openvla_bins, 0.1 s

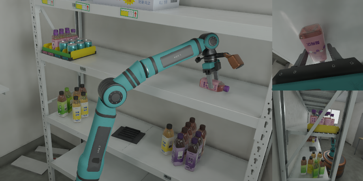R 406 -34 1385, 19 96 20, 64 -27 71, 64. Base. Camera 1043, 5 -92 -40

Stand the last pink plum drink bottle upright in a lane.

129 123 124 131 128 124 149 128 128 128
